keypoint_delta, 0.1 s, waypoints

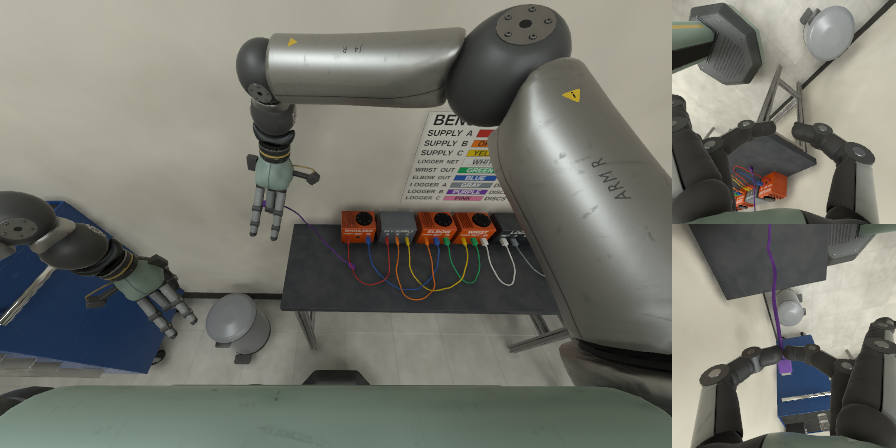R -148 408 385, -18 98 -3, -11 -5 -99, 0, tips 0 -11 129, 23 97 134, 0 7 131, -23 96 135. L -390 542 216, 18 98 5, -56 6 82, 16, tips 0 17 129, 23 -102 129, 0 -16 130, -23 -101 131. Base. Head 0 51. Camera 702, 0 78 63, 100 0 0

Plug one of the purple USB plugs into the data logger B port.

R500476501500499494501500503t500502499i500504496m500495497r500504496 L500500499502500498497500506t500501500i500501500m500499500r500498498 B500500500 E503495
